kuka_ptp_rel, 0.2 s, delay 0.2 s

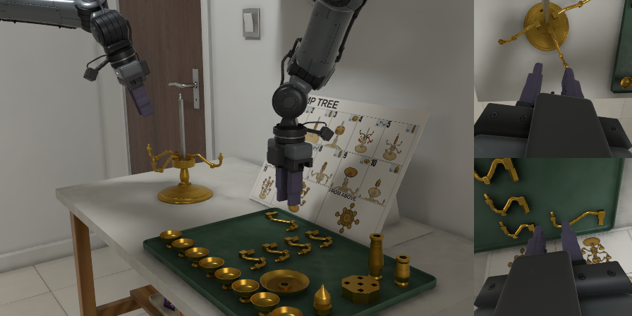R joints 42 33 -88 77 -54 -31 -43, 376 -194 84, -2 1 -100, 26 97 1, 27. L joints -3 50 -35 125 -52 -57 83, 313 199 243, 31 -14 -94, -41 -91 0, 32. Torso joints 701. Base. Camera -497 -855 450, 71 66 -25, 67 -74 -2

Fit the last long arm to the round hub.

R: PTP_REL {A1 -0.86, A2 -2.04, A3 -0.73, A4 -4.36, A5 2.42, A6 1.34, A7 -2.20}
L: GRIP(29.1)
